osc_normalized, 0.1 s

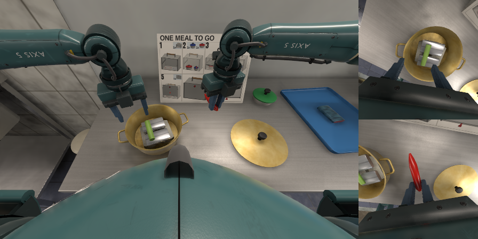R 421 -125 150, 0 0 -100, 35 -94 0, 17. L 377 148 153, 0 -1 -100, 36 -93 1, 70. Base. Head 0 52. Camera 105 0 474, 62 0 -79, 0 -100 0

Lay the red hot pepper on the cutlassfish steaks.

[-0.011, 0.045, -0.004, 0.000, 0.000, 0.000, 0.74, -0.035, 0.108, 0.028, 0.010, -0.006, 0.001, -1.00, 0.000, 0.000, 0.000, 0.000, 0.000]
